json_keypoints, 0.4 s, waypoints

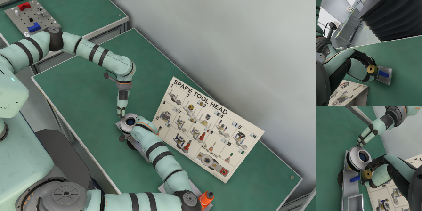R 421 -63 131, 0 -1 -100, 63 77 -1, 27, tips 12 19 104, 20 60 105, 5 59 105. L 422 61 131, 0 1 -100, 61 79 1, 29, tips 14 -18 105, 20 -59 105, 6 -60 105. Base. Camera 88 -429 1080, 42 36 -83, 75 -65 10
{"right": {"points": [421.5, -61.2, 250.8, 406.3, -81.0, 131.1, 436.1, -44.4, 130.5], "thumb": [12.3, 19.3, 104.3], "index": [19.8, 59.6, 105.3], "middle": [4.7, 58.8, 104.7]}, "left": {"points": [421.6, 60.0, 251.2, 436.6, 80.4, 131.4, 407.1, 41.9, 131.0], "thumb": [13.7, -18.1, 105.0], "index": [20.5, -58.7, 104.8], "middle": [5.7, -59.7, 105.4]}, "base": [0.0, 0.0, 0.000]}

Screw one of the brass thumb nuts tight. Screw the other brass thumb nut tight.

{"right": {"points": [423.5, -61.7, 251.9, 425.7, -86.5, 132.0, 421.2, -37.7, 131.8], "thumb": [12.3, 18.2, 104.2], "index": [19.9, 59.8, 105.3], "middle": [4.7, 60.4, 104.6]}, "left": {"points": [422.1, 62.1, 251.0, 420.7, 88.2, 131.2, 424.4, 38.4, 130.7], "thumb": [12.6, -18.1, 105.0], "index": [20.4, -59.7, 105.8], "middle": [5.7, -61.0, 105.4]}, "base": [-0.1, 0.1, 0.000]}
